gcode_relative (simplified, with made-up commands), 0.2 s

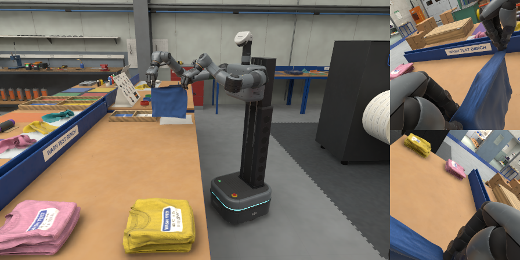R 699 -152 319, 6 6 -100, 69 72 8, 0, tips 12 45 123, 23 46 123, 6 55 128, -13 48 121. L 510 -38 319, 17 -22 -96, -94 -32 -9, 0, tips 16 -46 121, 24 -57 125, 6 -55 124, -13 -50 121. Base. Camera 1145 1469 606, -40 -85 -35, -91 43 1

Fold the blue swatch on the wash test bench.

T1 G91 G1 X-0.2 Y-0.5 Z-0.2
M100 (base) -42.7 -1.8 5.2
